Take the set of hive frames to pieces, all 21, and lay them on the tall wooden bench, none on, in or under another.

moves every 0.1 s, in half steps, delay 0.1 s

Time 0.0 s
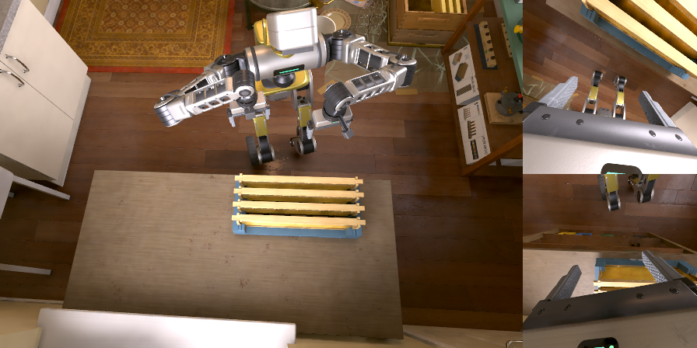C571 R479750387500600500598500521110e415728386 L543747373500600500402500478110e599718410

hold
R500496500 L500496500
R500484500e500484500 L500484500e500484500
R500466500e500466500 L500466500e500466500
R500454500e500456500 L500454500e500456500
R500448500e504452499 L500448500e496454501
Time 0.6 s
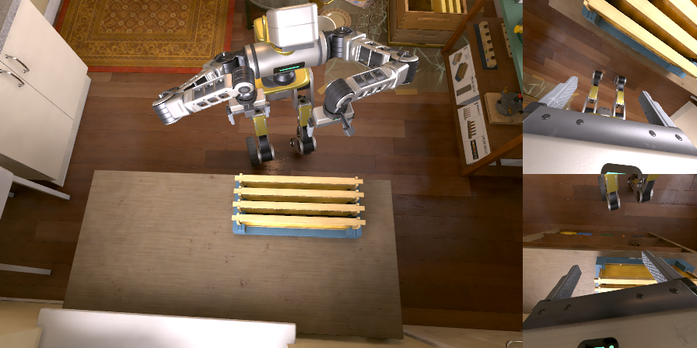C571 R479744387500600500598500521110e415724386 L543742373500600500402500478110e599714410

R500454500e502456500 L500452500e498456500
R500458500e500458500 L500458500e500458500
R500460500e500460500 L500462500e500460500
R500462500e500462500 L500462500e500462500
R500462500e500462500 L500462500e500462500
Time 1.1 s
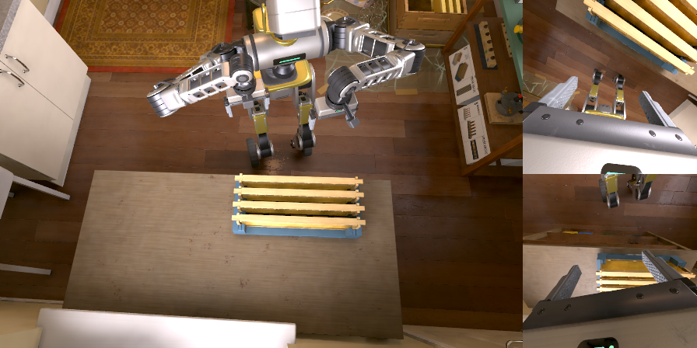C571 R479732387500600500598500521110e415712386 L543729373500600500402500478110e599702410

R500466500e498464500 L500466500e502462500
R500478500e496470501 L500478500e504468499
R500492500 L500492500
hold
hold
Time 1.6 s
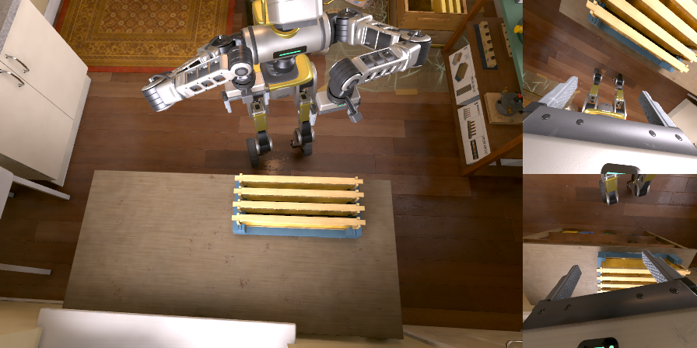C571 R479726387500600500598500521110e414704386 L543723373500600500402500478110e599693410

hold
hold
B501500498
B507500488
B516500473
B525499457
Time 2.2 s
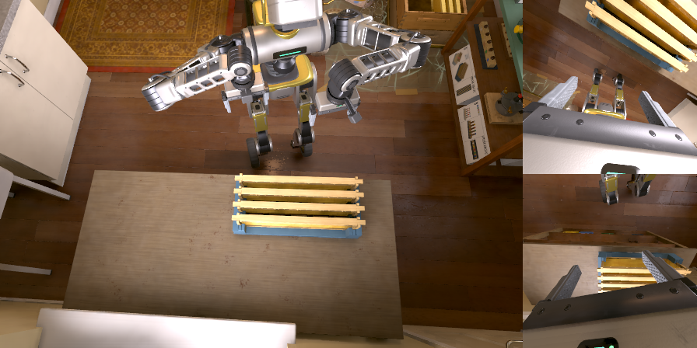C571 R478726387500600500598500520110e414704386 L542723371500600500402500480110e599694408

B533498444
R498500499 L497500497 B537498437
B538498435
B536498437
R499500502 B532498444
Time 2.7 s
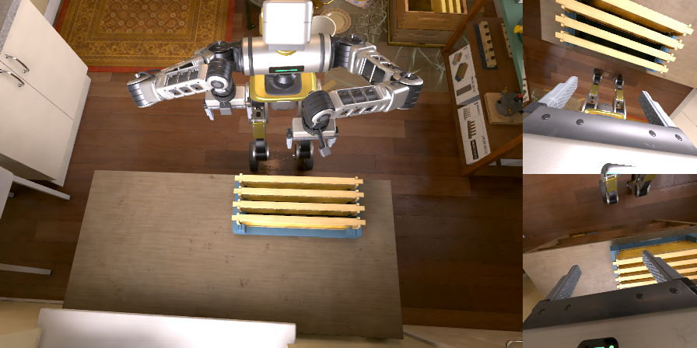C571 R463726377500600500600500499110e401704390 L523723348500600500400500501110e586694373

B525499457
R500500502 B516499473
hold
R504498501 L503498503 B500500507
B499500523
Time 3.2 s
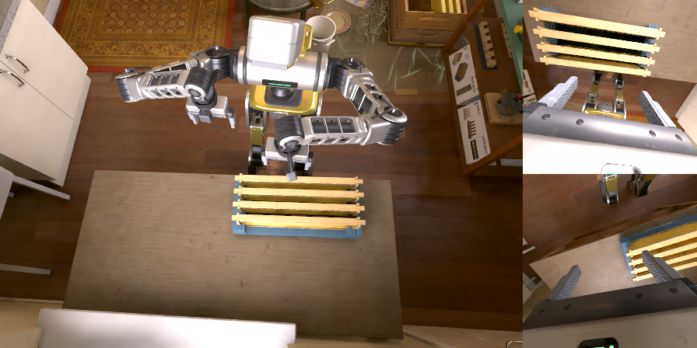C571 R452726372500600500599500485110e392704394 L508723335500600500401500515110e574694351

L504500499 B500500538
L503502497 B500500550
B500500560
R502500501 B500500566
R502500500 B501500569
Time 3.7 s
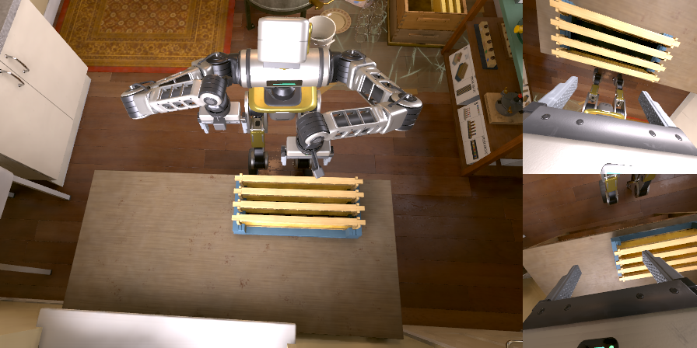C571 R464726365500600500600500501110e401704377 L524723337500600500400500499110e587694362

L500500500 B501500567
B500500561
B500500552
B500500540
R498500500 B500500525
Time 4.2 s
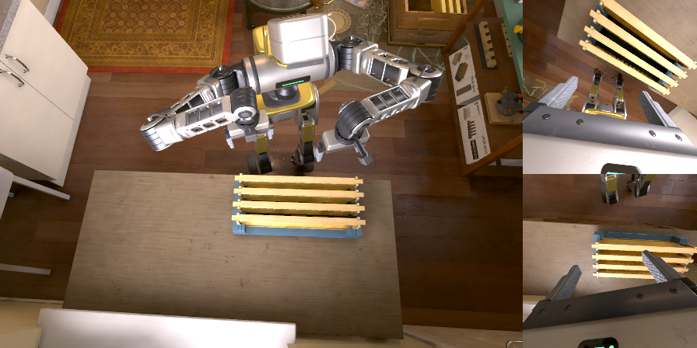C571 R483726356500600500597500525110e419704352 L548723344500600500403500475110e603694383

B500500510
R496500501
L498500499
hold
L500500500
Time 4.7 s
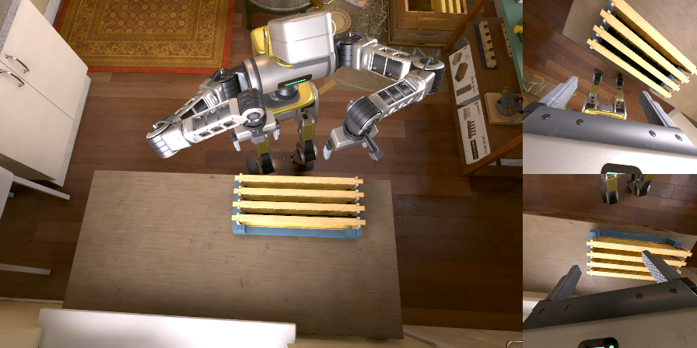C571 R486726355500600500596500529110e422704348 L552723345500600500404500471110e605694387

hold
hold
R510510489500512500460e500494502 L526516516500488500500e529494526
R520522479500526500460e501486504 L555534532500476500500e557488556
R528528473500532500460e503480505 L574544542500468500500e568496568
R531530468500534500469e508476506 L579548547500464500500e570514568
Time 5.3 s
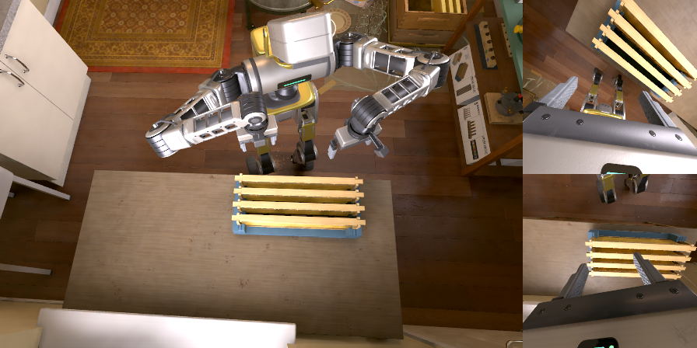C571 R488728352500600500598500520070e422703349 L558727349500600500407500462110e611692393

R531532466500536500500e513478503 L581550547500464500500e570530568
R529534466498538500500e517490494 L583550546500464500500e564536571
R531534466498538499500e520500489 L581550548502462500500e558538572
R531534466500536498500 L581548548502462500500e551542576
R529532466500536500500 L581548548500464500500e546548580
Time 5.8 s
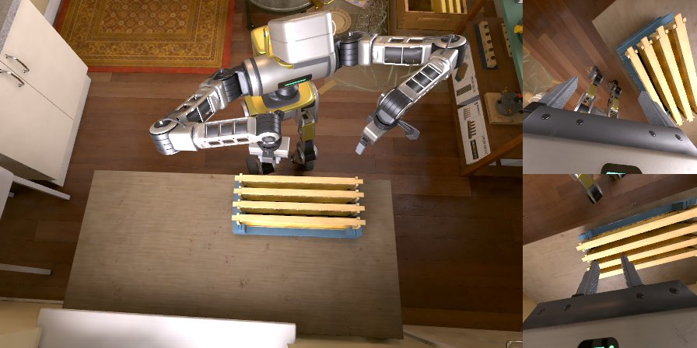C571 R497737343500600500599500485039e426699348 L580741362500600499426500432110e629700413

R529532466500536500500 L583548548500464500500e538548583
R529532466500536500500 L583548548502464500500e530548583
R529532466500538500500 L583548546502464500500e521548581
R529532466498538499500 L582550544500464500500
R529532466498536499500 L580548543500464500500
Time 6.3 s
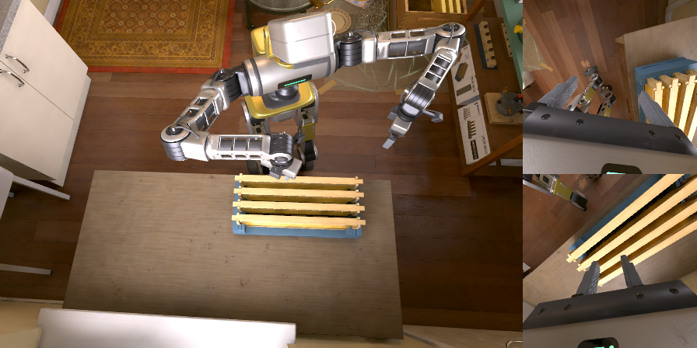C571 R505746334499600501587501451039e434700344 L603754375500600500454500411110e639713436

R529534466500536500500 L567542540501470498500
R531534466500536500500 L553532533501476498500
R531534466500536500500 L529516518
R531532466498536500500 L510504506500496500500
R529532466500538500500
